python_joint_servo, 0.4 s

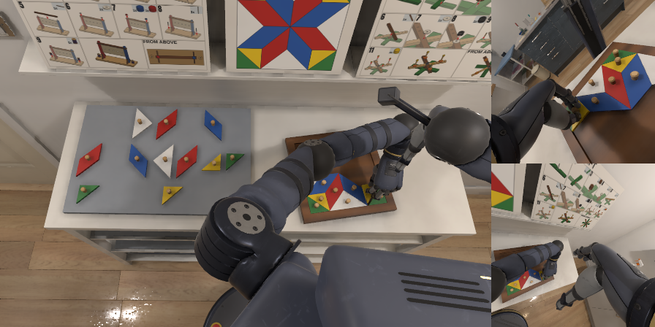R joints 116 6 -84 104 -99 98 -83, 433 86 465, 0 0 -100, 100 0 0, 96, tips 15 -12 123, 21 106 124, 4 106 125, -13 107 122, -28 104 102. L joints 57 4 -57 35 77 -100 -125, 532 77 50, 0 0 -100, 87 50 0, 6, tips 15 -35 124, 24 -55 125, 7 -57 126, -10 -40 63, -21 -39 57. Torso joints 834. Base. Camera -24 141 1057, 33 25 -91, 65 -76 3
right.servo_j([2.025, 0.096, -1.460, 1.813, -1.735, 1.704, -1.446])
right.gripper.move(0.096)
right.move_thumb(0.015, -0.012, 0.123)
right.move_index(0.021, 0.106, 0.124)
right.move_middle(0.004, 0.106, 0.125)
right.move_ring(-0.013, 0.107, 0.122)
right.move_little(-0.028, 0.104, 0.102)
left.servo_j([0.990, 0.068, -0.988, 0.606, 1.349, -1.747, -2.189])
left.gripper.move(0.006)
left.move_thumb(0.015, -0.035, 0.124)
left.move_index(0.024, -0.055, 0.125)
left.move_middle(0.007, -0.057, 0.126)
left.move_ring(-0.010, -0.040, 0.063)
left.move_little(-0.021, -0.039, 0.057)
torso.move(0.834)
base.move(0.000, 0.000, 0.000)

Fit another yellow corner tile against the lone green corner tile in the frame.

right.servo_j([2.025, 0.095, -1.460, 1.813, -1.735, 1.705, -1.446])
left.servo_j([1.009, 0.028, -0.990, 0.509, 1.342, -1.725, -2.233])
left.gripper.move(0.000)
left.move_thumb(0.015, -0.038, 0.124)
left.move_index(0.024, -0.053, 0.126)
left.move_middle(0.007, -0.055, 0.125)
